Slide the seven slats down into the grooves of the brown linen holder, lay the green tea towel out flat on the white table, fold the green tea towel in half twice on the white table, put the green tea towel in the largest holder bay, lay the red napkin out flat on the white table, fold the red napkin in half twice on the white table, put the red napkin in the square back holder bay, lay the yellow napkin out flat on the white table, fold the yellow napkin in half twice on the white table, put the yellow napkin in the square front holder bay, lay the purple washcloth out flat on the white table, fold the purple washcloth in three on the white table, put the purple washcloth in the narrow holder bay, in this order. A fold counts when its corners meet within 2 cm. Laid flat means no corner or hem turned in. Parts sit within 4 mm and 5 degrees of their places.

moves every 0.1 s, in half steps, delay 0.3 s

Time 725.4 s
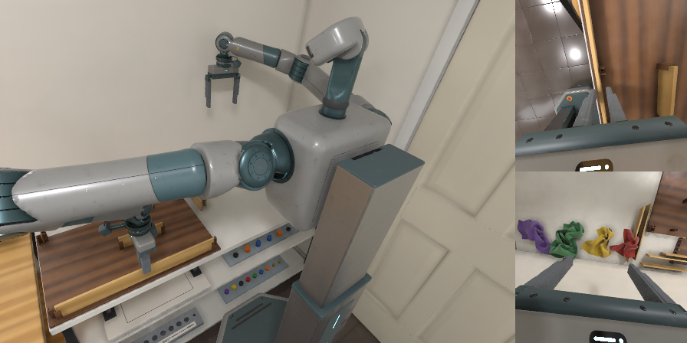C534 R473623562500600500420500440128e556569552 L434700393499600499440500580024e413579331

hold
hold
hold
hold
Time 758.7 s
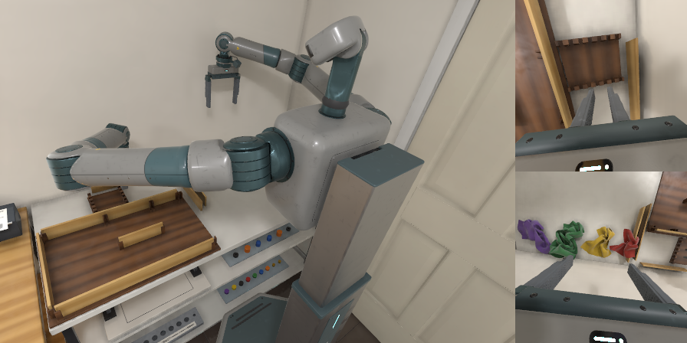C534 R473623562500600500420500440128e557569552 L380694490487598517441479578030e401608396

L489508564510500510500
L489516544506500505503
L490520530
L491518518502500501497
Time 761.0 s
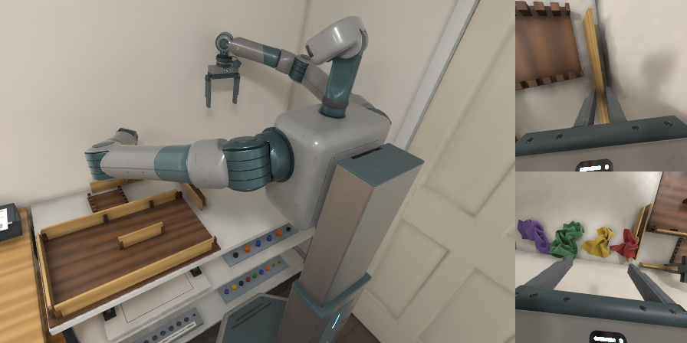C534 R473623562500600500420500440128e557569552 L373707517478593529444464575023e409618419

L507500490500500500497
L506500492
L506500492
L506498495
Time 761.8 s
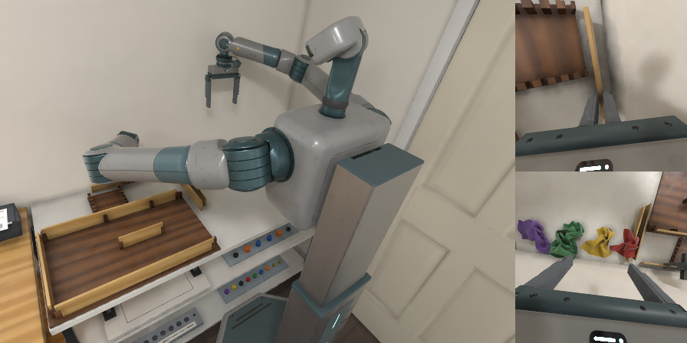C534 R473623562500600500420500440128e557569552 L374708515478593529444464574011e408618416

L504498498500500500495
hold
hold
L503498500
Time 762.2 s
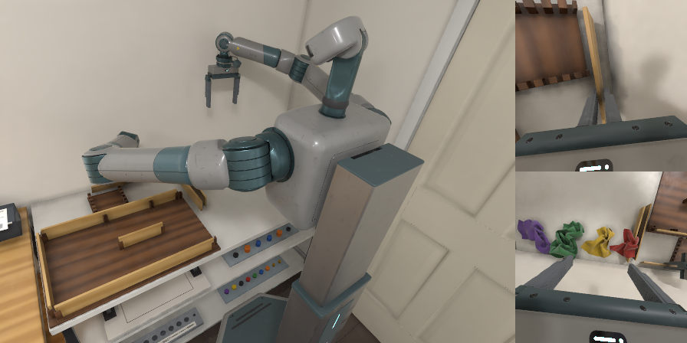C534 R473623562500600500420500440128e557569552 L374709514478593529444464574014e408619416

hold
hold
L503498500499500502495
hold
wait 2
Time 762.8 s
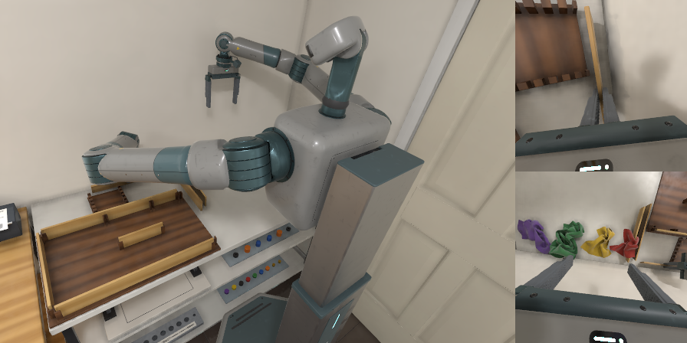C534 R473623562500600500420500440128e557569552 L374708514478593529444464574009e408619416

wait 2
L504492498
L505484496
L506468495
L509454492
L513444487500498497500e486470489
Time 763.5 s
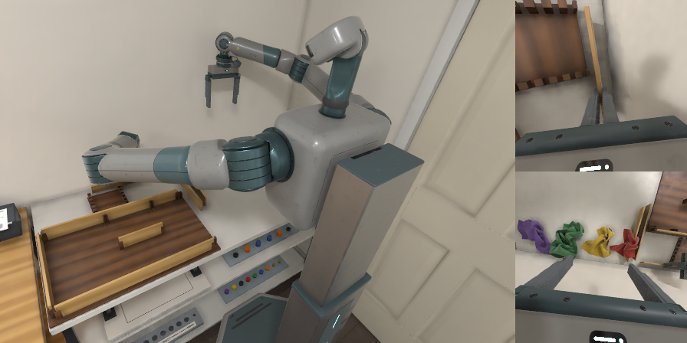C534 R473623562500600500420500440128e557569552 L375708514478593528444464575007e408618416

L516442482498498496500
L525442474495496494500
L535446464489494492500
L545448454487492487500
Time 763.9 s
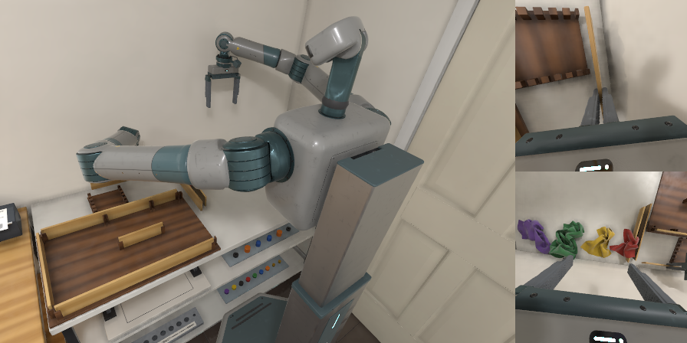C534 R473623562500600500420500440128e557569552 L376703513478593528444464575007e406615413

L552450449484490485500
L558452447484486485500
L562460449485482483500
L568470451487474485500
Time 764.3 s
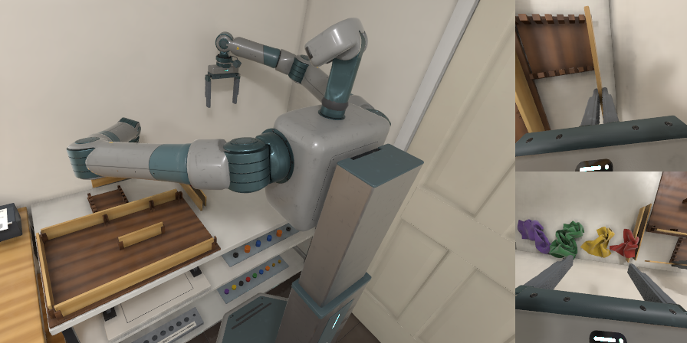C534 R473623562500600500420500440128e556569552 L381693507482596523439471574007e404610409

L571480453490468487500e498490493
L577490455491464488500e498494496
L578496457493460490500
L578498457493458490500
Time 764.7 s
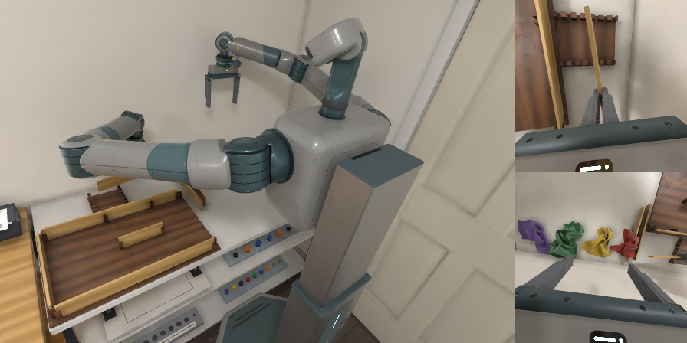C534 R473623562500600500420500440128e556569552 L391687499488598513429482568007e402606406

L577498458493458490500
L577498458493458490500
L579498459493458490500
L578498461494458491500
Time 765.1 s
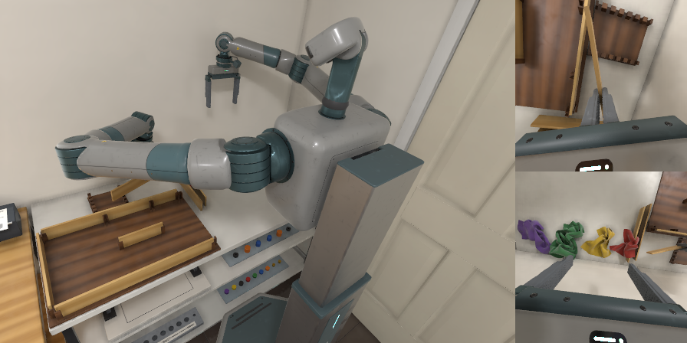C534 R473623562500600500420500440128e556569552 L404686492492599507414489550007e401605403

L578498461493458492500
L578500461493458492500
L576500463495458494500
L575500464498458496500e502510497
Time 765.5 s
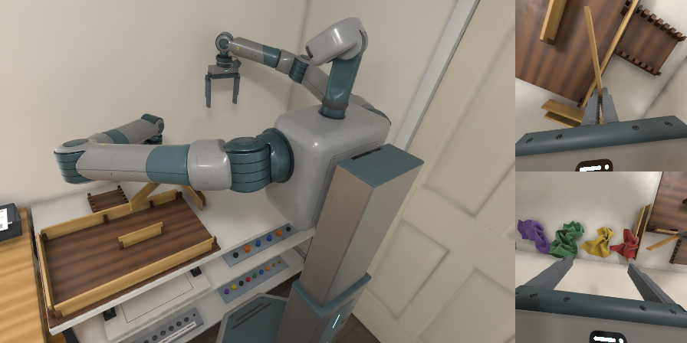C534 R473623562500600500420500440128e556569552 L417686485496600503404495528007e401607401

L575500464500458497500e502510497
L574500463498458499500e501510498
L574500463498456499500
L572500465498456499500
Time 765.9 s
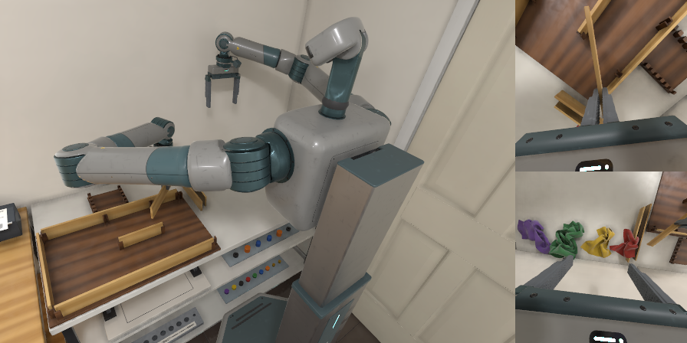C534 R473623562500600500420500440128e556569552 L429687479499600500400499503007e402609400

L571500466500456500500
L571500466500458500500
L572500465500458500500
L573500467501458498500
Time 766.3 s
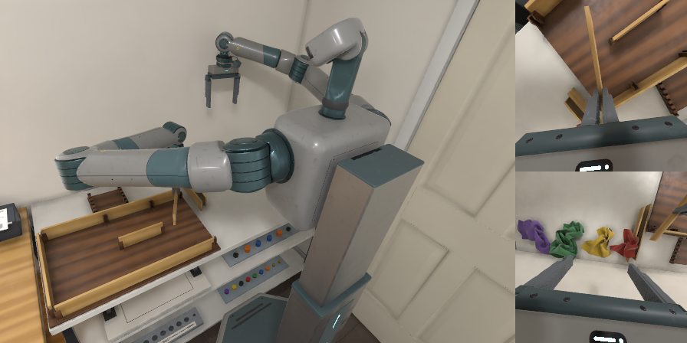C534 R473623562500600500420500440128e556569552 L441687474499600499403499478007e402611399

L570502468500458500500
L562504472498464499500
L550508478498470499500
L532516484
